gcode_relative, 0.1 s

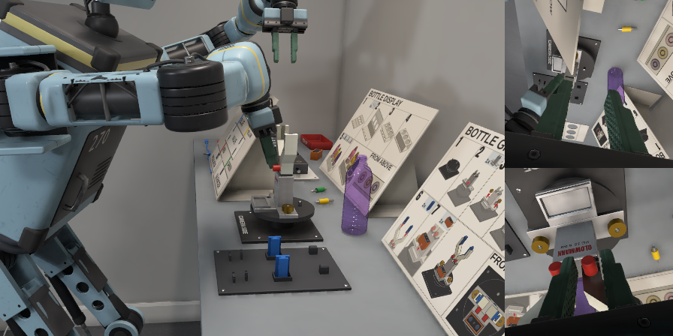R 487 -21 154, 30 7 -95, -22 98 0, 25. L 501 212 364, 7 -37 -93, 98 19 0, 33. Base. Camera 527 -1025 425, -8 96 -28, 100 9 3

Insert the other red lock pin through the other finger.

T1 G91 G1 X-10.3 Y-3.9 Z2.2 A0.4 B0.2 C-1.3 S39.5
